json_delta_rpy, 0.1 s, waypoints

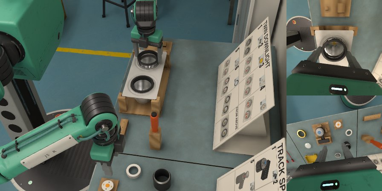R 501 -472 1033, 0 1 -100, 0 100 1, 50. L 491 86 916, 0 1 -100, 98 -17 0, 84. Base. Camera 738 -957 1868, -18 65 -74, 98 19 -6

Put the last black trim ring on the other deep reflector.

{"right": {"position": {"x": -0.4, "y": -0.5, "z": -0.2}, "rotation": {"roll": -0.1, "pitch": -0.2, "yaw": 0.0}}, "left": {"position": {"x": -0.4, "y": 0.4, "z": -5.0}, "rotation": {"roll": -0.4, "pitch": 0.1, "yaw": 0.0}, "grip": 0.71}, "base": {"forward": 0.0, "left": 0.3, "turn_left": 0.0}}
